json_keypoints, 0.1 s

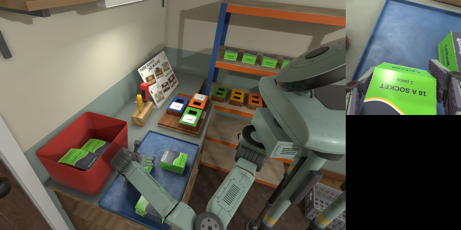R 687 -69 34, -21 -63 -75, -98 18 13, 87. Base. Camera 588 548 788, -3 -80 -60, -100 -1 6
{"arm": {"points": [712.0, 6.2, 124.1, 738.6, -78.4, 27.3, 634.6, -59.5, 40.8]}, "base": [0.0, 0.0, 0.000]}

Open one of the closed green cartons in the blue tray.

{"arm": {"points": [715.5, 13.9, 109.4, 731.3, -82.0, 24.1, 638.0, -62.9, 40.0]}, "base": [0.0, 0.2, 0.000]}
